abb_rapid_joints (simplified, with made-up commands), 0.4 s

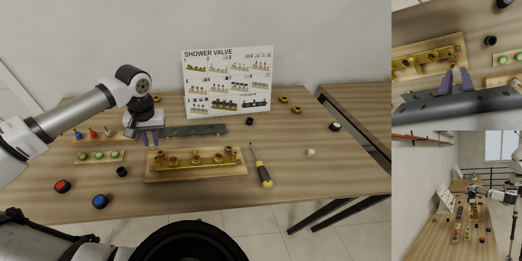R joints -78 102 81 122 75 92 134, 621 104 124, -1 0 -100, 0 100 0, 20. Torso joints 590. Base. Head -6 47. Camera 250 -8 562, 68 -7 -73, -10 -100 0
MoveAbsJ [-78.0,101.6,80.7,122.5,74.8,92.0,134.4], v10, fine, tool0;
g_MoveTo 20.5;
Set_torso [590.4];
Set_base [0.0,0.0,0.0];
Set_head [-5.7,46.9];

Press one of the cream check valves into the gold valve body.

MoveAbsJ [-74.4,100.2,84.5,122.1,78.3,89.5,132.0], v100, fine, tool0;
g_MoveTo 10.4;
Set_base [0.1,0.0,0.0];
